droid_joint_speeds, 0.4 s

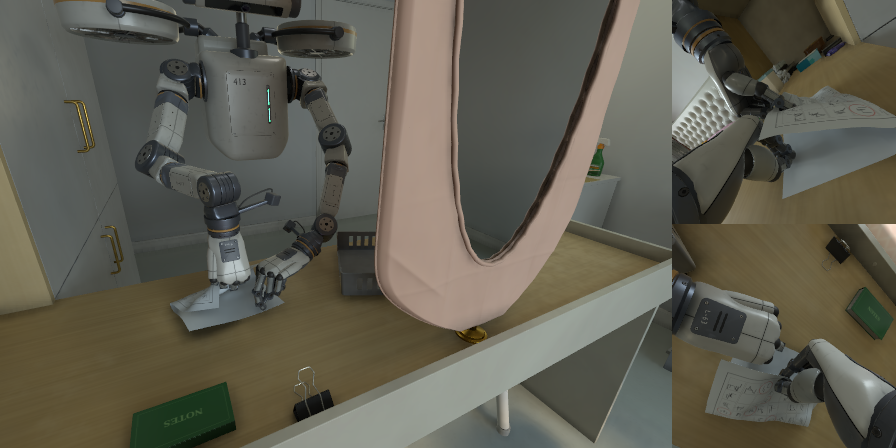R joints 41 18 -40 64 37 -91 23, 450 -147 65, -61 -1 -80, 80 2 -61, 0, tips 14 42 125, 18 52 126, 6 45 63, -11 43 56, -22 41 51. L joints 58 2 -122 35 29 29 49, 481 -97 14, 13 -39 -91, -30 86 -41, 0, tips 16 -46 122, 24 -50 126, 6 -49 125, -10 -43 56, -22 -42 51. Torso joints 642. Camera 1089 -229 438, -83 43 -36, 45 89 2

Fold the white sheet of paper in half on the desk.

[0.03, 0.04, -0.04, 0.07, 0.06, -0.05, 0.04, 1.00, 0.000, 0.000, 0.000, 0.000, 0.000, 0.000, 0.000, 0.000, 0.000, 0.000, 0.000, 0.000, 0.000, 0.000, 0.000, 0.07, 0.09, 0.06, 0.22, -0.04, -0.11, -0.01, 1.00, 0.000, 0.000, 0.000, 0.000, 0.000, 0.000, 0.000, 0.000, 0.000, 0.000, 0.000, 0.000, 0.000, 0.000, 0.000, -0.021]
